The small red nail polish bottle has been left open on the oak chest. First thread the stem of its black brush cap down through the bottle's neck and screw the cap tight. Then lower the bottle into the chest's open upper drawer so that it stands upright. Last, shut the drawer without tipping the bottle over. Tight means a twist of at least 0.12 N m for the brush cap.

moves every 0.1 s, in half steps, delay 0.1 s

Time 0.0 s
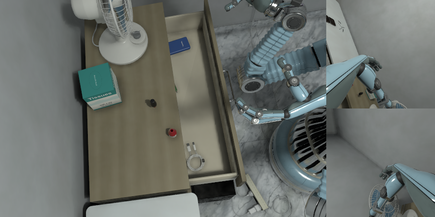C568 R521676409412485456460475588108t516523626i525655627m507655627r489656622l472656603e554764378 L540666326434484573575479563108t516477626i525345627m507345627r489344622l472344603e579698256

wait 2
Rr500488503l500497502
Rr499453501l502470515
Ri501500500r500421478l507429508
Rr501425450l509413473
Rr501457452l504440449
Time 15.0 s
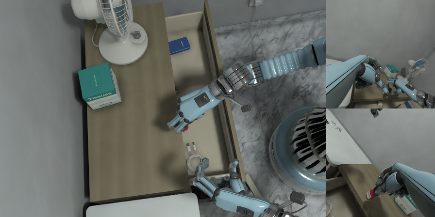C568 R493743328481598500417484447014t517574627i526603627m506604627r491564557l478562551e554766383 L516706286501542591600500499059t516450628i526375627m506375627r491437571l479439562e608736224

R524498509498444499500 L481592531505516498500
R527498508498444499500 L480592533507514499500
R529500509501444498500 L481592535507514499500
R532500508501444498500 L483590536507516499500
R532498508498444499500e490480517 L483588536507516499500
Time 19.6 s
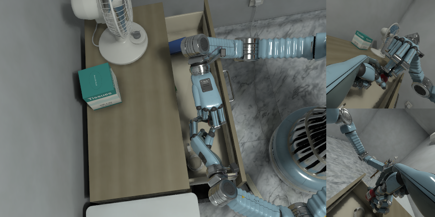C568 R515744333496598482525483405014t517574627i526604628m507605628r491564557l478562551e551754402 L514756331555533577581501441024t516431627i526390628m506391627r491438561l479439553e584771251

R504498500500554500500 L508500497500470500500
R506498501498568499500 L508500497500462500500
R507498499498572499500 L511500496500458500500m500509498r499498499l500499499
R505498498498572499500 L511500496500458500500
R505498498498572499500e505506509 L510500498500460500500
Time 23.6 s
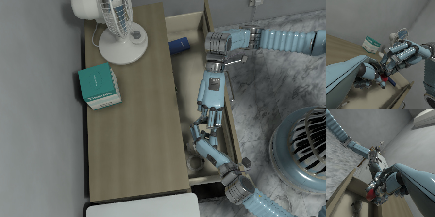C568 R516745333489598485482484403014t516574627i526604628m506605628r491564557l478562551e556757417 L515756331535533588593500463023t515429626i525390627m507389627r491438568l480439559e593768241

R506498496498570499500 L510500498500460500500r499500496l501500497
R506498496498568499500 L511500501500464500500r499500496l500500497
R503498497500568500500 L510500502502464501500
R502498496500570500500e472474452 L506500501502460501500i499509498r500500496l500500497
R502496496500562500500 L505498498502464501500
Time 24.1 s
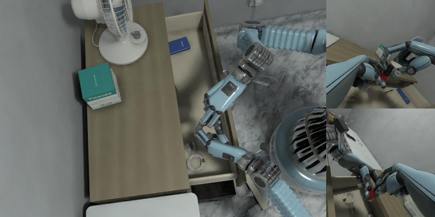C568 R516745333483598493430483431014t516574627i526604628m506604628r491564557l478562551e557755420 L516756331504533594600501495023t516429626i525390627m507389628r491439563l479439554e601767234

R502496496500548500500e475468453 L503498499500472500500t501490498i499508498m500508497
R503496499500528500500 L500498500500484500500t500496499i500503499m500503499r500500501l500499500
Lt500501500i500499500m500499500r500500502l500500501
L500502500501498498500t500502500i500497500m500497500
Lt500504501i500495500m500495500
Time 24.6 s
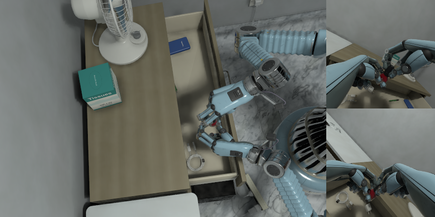C568 R516744333482598499409483461014t516574627i526604628m506605628r491564557l478562551e552749410 L516756331484532593599502516026t516431626i526389627m507388628r491439562l478439553e601779242

L500500500t500507501i500493500m500494500r500499504l501500502
Lt500508501i500496500m500496500r499499504l501500504
Lm500499500r500500504l501500504
Lt500502500r500500503l500499504
R500500500500486500500 L498500499500508500500r500500503l500499503
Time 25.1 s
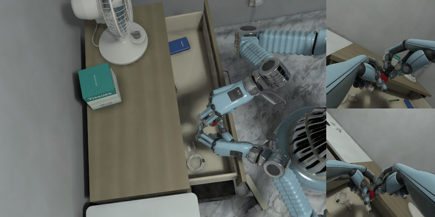C568 R516744333482598499410483461014t517574627i526604628m506604628r491564557l478562551e552749410 L516756331484532593599501517040t516439627i525383627m507383628r491439566l479439557e601779242

R500500500500468500500 L497500501498518499500r500500503l500500502
R498502504502450501500 L495500502498530499500r500499502l501500502
R500500504502436501500 L495500502500538500500r500499502
R499498506500434500500 L493498497500538500500l501500502e492414461
R497498505497438501500 L490496493498532499500r499499502e487438481
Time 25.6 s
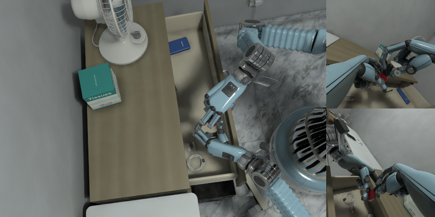C568 R516745333484598494434484427014t517574627i526604628m506604628r491564557l478562551e556753420 L516757332508533594600501492039t516439627i525383627m507383628r491438570l479438561e601767234

R497498503497438501500 L487498494498532499500e482482505
R498498504499434502500 L489498499500536500500l501501501e474522528
R497500503499430502500 L492496503502540501500
R497500503500428500500 L494498504500542500500
R497498501500432500500 L497498503500538500500
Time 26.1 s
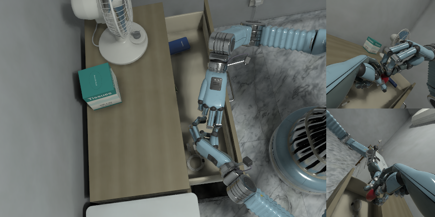C568 R516745333490598484491483402014t517574627i526604628m506604628r491564557l478562551e557755420 L514756331540533586591500458039t516439627i525383627m507383628r490437572l480439563e594764238

R498498499500446500500 L498496504500530500500
R501500498502462501500 L498498504500520500500t500495500i500505500m500505500
L499498502500510500500
Lt500495499i500505500m500505499
Li500505500m500505499
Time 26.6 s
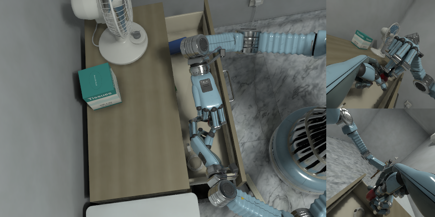C568 R516744333496598482527483405014t517574627i526604628m506604628r491564557l478562551e551750409 L515756331557532576580500440031t516435627i525387627m507387628r490437572l480439563e585765247

R500498500500500500500 Lt500494501i500505500m500501500
Lt500495500i500505500
R502498501500506500500 L500500500499496502500t500497501i500501500m500501500
R502498501500518500500 L503500499499490502500t501495498i499504499m500506499r500500497l500500498
R502498501500532500500 L505500498500482500500t501489497i499507498m500509498r500501496l501500496
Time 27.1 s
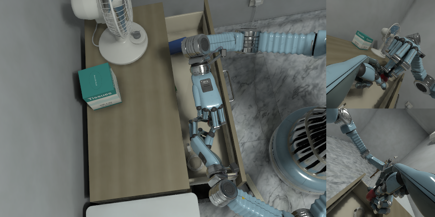C568 R516744333496598482524483404014t517574627i526604628m506604628r491564557l478562551e552750409 L514756331555533577581500442026t516432628i526391628m507388628r490437572l480439563e585765246

R504498500500546500500 L506500496500474500500t501487496i499508498m499510497
R504498500500554500500 L508500497500470500500t501486497i499510498m499510497r500500496l501500496
R504498500498556499500 L508500497500468500500r500500496l501500497
R504498500498556499500 L506500496500468500500r500500496l501500497
R504498500498556499500 L506500496500468500500r500500496l500500497
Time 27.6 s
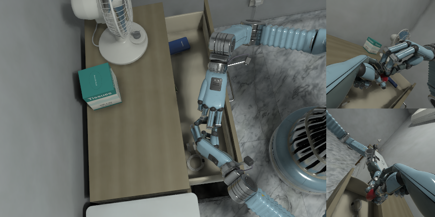C568 R516745333489598486478483404014t517574627i526604628m506605628r491564557l478562551e557755421 L515756331533533589594500465023t516430627i526392627m506390627r491439566l480439557e594764237

R505498498500556500500 L508502497500468500500
R505498498500552500500 L509502500500472500500r499500496l500500497
R503496499500548500500 L509500500502476501500e512516497
R500498500500546500500 L506500501502474501500r499499497l500499497e510548511
R501498498500542500500 L504498500500474500500
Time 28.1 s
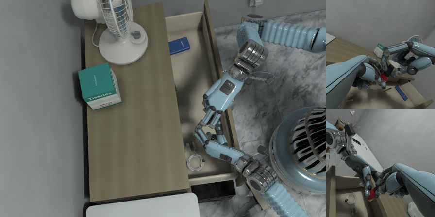C568 R516745333484598492434483427014t515574627i526603628m506605628r491564557l478562551e558752424 L516756331508533594600501492023t516430627i526391628m506390627r491439561l479439553e600758231

R501496498500538500500 L503498499500476500500
R501498498500536500500 L503500499500480500500r500498499
R501498498500532500500 L503500499502482501500
R503496499500526500500 L503498499502484501500
R502498501502522501500 L503500499500486500500r499498499
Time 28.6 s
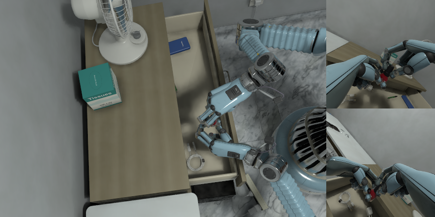C568 R516744333482598497414483453013t513574627i526602628m506605628r491564557l478562551e553748416 L516756331489532594599501511023t516430627i526391628m506390627r491437559l478438552e601771236

R500498500502516501500 L503500499500490500500
R500498500
hold
R501498503501502498500t508515494
hold
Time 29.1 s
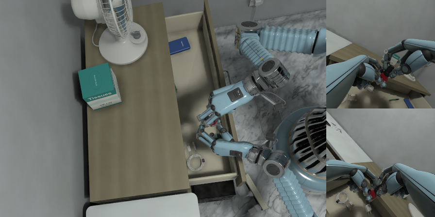C568 R516744333482598499410483460013t512574626i526601628m506605628r491564557l478562551e552746412 L516756331485532593599501516023t515430627i526391628m506390627r490436558l478438552e600774239

hold
Lt501492498i499507498m500506499
Lt500499500i500501500m500501500
Lt500502499i500498500m500498500
Lt500504500i500496500m500496500
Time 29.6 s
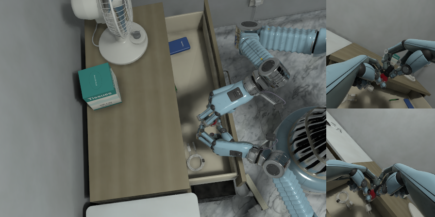C568 R516744333482598499410483460013t514574626i526602628m506605628r491564557l478562551e552746412 L516756331485532593599501516025t515431627i526389629m507389628r490436558l478438552e600774239

Lt500507500i500492499m500492500r500501502l500500502
Rt504514495m500489495 Lt501508501i500493499m500494500r501503505l501501505
Rt502510497i499494498m500492496 Li499496499m500497500r500501508l501500505
Lt501502500i499500499l502501507
R502496501500496500500m500492497 Lr500500504
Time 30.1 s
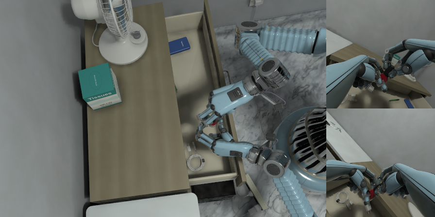C568 R516744333482598499409483461014t519574627i526604628m506604628r491564557l478562551e552746412 L516756331484532593599501517041t516440627i526382628m507382628r491438564l479438557e601775239

R502484501500490500500 Lr500500503l501501504
R499472502500482500500 Lr500500503l501500502
R500462500500476500500 Lt500501500r500500503l501500502
R501458503500474500500t500512495i498492498m500491496 Lr500500503
R501458503497474501500t500514495i498491498m500490496 Lr500499502
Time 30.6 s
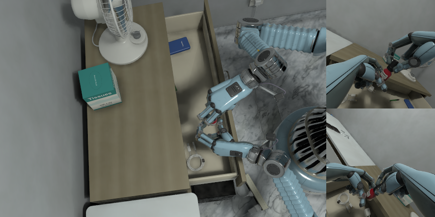C568 R516738333483598497416484447014t519574627i526604628m506604628r491564557l478562551e552744415 L516756331484532593599501517039t516438627i525383627m507382628r491438570l479439562e601775239

R499462502497476501500t500515494i498490498m500489496
R499468502500480500500
R500476500500484500500
R502488501
hold
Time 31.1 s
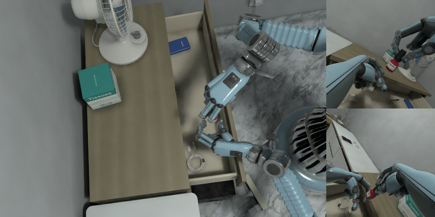C568 R516730333483598494428483433013t518575627i526603628m506605628r491564557l478562551e553741417 L516756331484532593599501517040t516439627i525383627m507382628r491437571l480439562e601775239

hold
R491506533500486500500 L502498492t500504500i500497500m500497499
R484512568500472500500 L503498484t500511501i500490501m500490500
R478514591500464500500 L504500482
R477516597500460500500e539538553 L506498478i500494500m500494500
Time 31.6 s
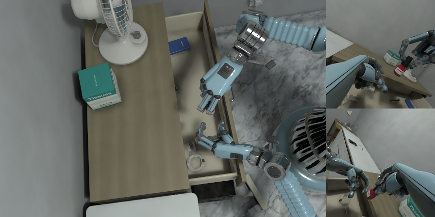C568 R514731343485598491439484423013t518575627i526603628m506605628r491564557l478562551e557745424 L516756329484532593599501517052t516445628i525376628m507376627r491437571l480439562e602774237

R475522601500456500500 L505498474
R475528601502454501500 L503496475
R476530599502454501500 L503496475
R474532598503454499500 L504496478
R474536598504452500500 L503496479
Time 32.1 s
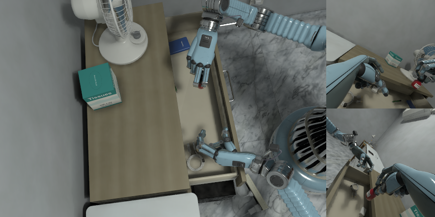C568 R508737368488598486473483405013t518575627i526603628m506605628r491564557l478562551e564752435 L517755322484532593599501517060t516450628i525373628m507373627r491437571l480439562e607770232

R477540593504452502500 L503496479
R480548581504454500500e479442484 L502496481
R483558569504458500500e476432480 L501496483
R489574552504472502500e482464483 L502496486
R495590531504484502500e492504488 L502494486
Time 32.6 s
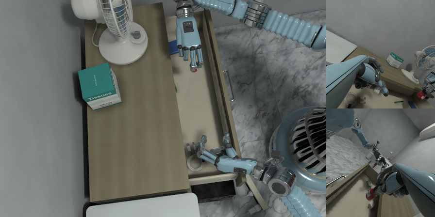C568 R501752393494598481519483403013t518575627i526603628m506605628r491564557l478562551e559740430 L518754316484532593599501517060t516450628i525373628m507373627r491437571l480439562e611767229

R499602513504492500500e501532494 L501494487
R499604502t500514494e506548501 L501496487
R500602500e508548502 L502498492
R502596501
R502584501
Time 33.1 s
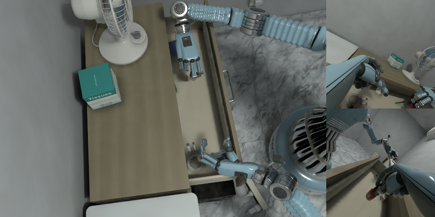C568 R500781395495598483524484404013t517574626i526603628m506605628r491564557l478562551e560748429 L518753314484532593599501517060t516450628i525373628m507373627r491437571l480439562e614764226

R500572500
R500558500
R500548500
R500534500
R503522499
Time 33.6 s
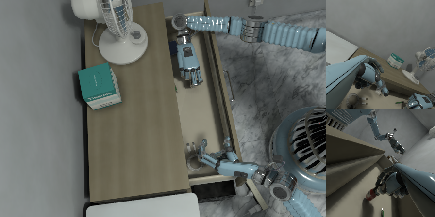C568 R500798395495598483524484404013t517574626i526603628m506605628r491564557l478562551e560756426 L518753314484532593599501517060t516450628i525373628m507373627r491437571l480439562e614764227

R503516499
R500512500
hold
R500504500
hold
hold
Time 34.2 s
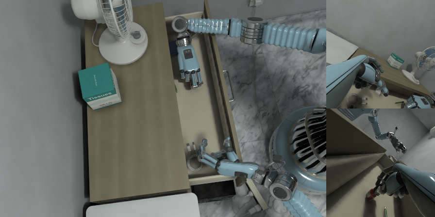C568 R500801395495598483524485404013t517574626i526603628m506605628r491564557l478562551e560757424 L518753314484532593599501517060t516450628i525373628m507373627r491437571l480439562e614764227

Rt500509497i499494498m500493497
Rt500501500i500499500m500499500
Rt500498500i500502500m500502500
Rt500496500i500504500m500504500
Rt500495501i500509500m500508500r500499502l500500502
Rt500488500i501515500m500515500
